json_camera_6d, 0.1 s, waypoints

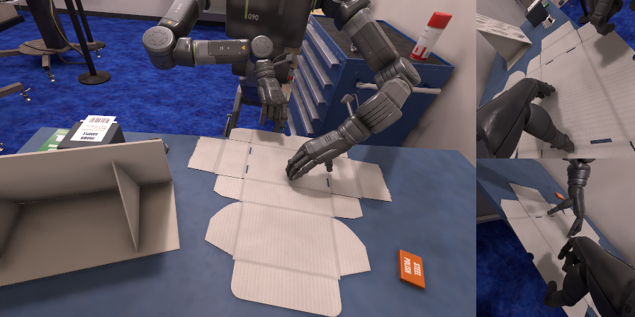R 115 -120 802, -3 80 60, 36 57 -74, 29, tips 16 17 107, 16 77 107, 6 43 74, -10 40 66, -21 39 60. L 201 30 687, -5 72 69, 99 -4 10, 96, tips 15 12 123, 21 -106 124, 4 -106 125, -13 -107 122, -28 -104 102. Base. Camera 503, 8 -72 -69
{"right": {"position": [0.115, -0.120, 0.802], "rotation": [0.932, -0.194, 0.307, 0.362, 0.567, -0.740], "gripper": 0.029, "thumb": [0.016, 0.017, 0.107], "index": [0.016, 0.077, 0.107], "middle": [0.006, 0.043, 0.074], "ring": [-0.010, 0.040, 0.066], "little": [-0.021, 0.039, 0.060]}, "left": {"position": [0.201, 0.030, 0.687], "rotation": [-0.100, -0.695, 0.712, 0.994, -0.037, 0.104], "gripper": 0.096, "thumb": [0.015, 0.012, 0.123], "index": [0.021, -0.106, 0.124], "middle": [0.004, -0.106, 0.125], "ring": [-0.013, -0.107, 0.122], "little": [-0.028, -0.104, 0.102]}, "base": [0.000, 0.000, 0.000]}

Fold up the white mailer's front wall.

{"right": {"position": [0.115, -0.121, 0.802], "rotation": [0.931, -0.198, 0.306, 0.363, 0.562, -0.743], "gripper": 0.029, "thumb": [0.016, 0.016, 0.106], "index": [0.016, 0.078, 0.108], "middle": [0.006, 0.043, 0.074], "ring": [-0.010, 0.040, 0.066], "little": [-0.021, 0.039, 0.060]}, "left": {"position": [0.200, 0.041, 0.698], "rotation": [-0.103, -0.692, 0.715, 0.994, -0.039, 0.106], "gripper": 0.096, "thumb": [0.015, 0.012, 0.123], "index": [0.021, -0.106, 0.124], "middle": [0.004, -0.106, 0.125], "ring": [-0.013, -0.107, 0.122], "little": [-0.028, -0.104, 0.102]}, "base": [0.000, 0.000, 0.000]}
